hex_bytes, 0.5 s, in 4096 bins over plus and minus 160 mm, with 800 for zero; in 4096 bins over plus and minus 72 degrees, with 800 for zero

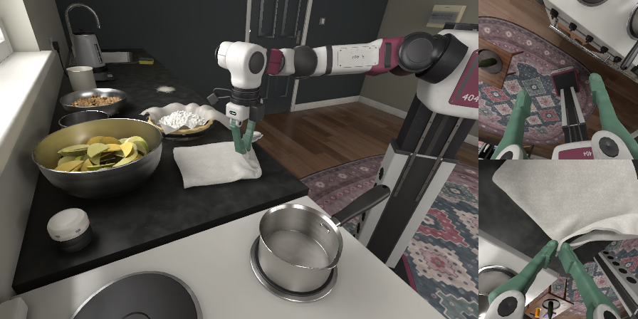R 25 306 563, 2 100 1, 62 -2 79, 4. L 514 92 236, 0 100 0, -96 0 30, 100. Camera 398, 3 52 85, 100 -5 0

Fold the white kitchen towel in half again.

9055B792E857845603F2B8007FF800800800800000
